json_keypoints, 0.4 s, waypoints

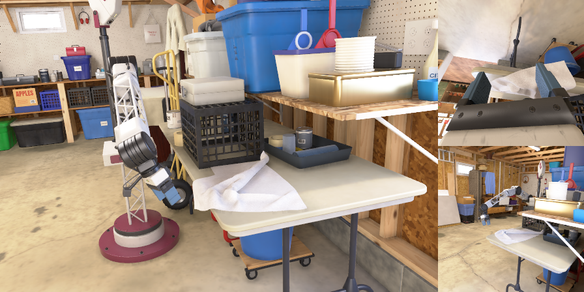R 104 -1209 812, 42 -3 -91, -30 94 -17, 84. Camera -2 -2274 1270, 25 93 -27, 96 -28 -6
{"arm": {"points": [53.7, -1205.0, 920.6, 119.7, -1257.7, 820.8, 88.4, -1160.6, 802.7]}}

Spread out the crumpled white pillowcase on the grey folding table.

{"arm": {"points": [81.5, -1205.1, 923.5, 136.3, -1260.2, 819.5, 119.1, -1164.0, 806.3]}}
